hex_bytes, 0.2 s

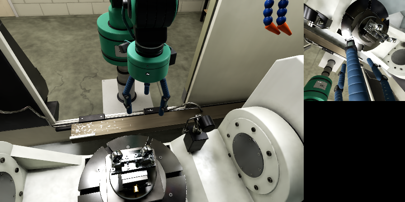R 10 437 352, 0 100 -1, -3 -1 -100, 95. Camera 957, 5 77 64, 100 -6 0

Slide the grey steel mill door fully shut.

86B5BB84A7FC8008E45AC
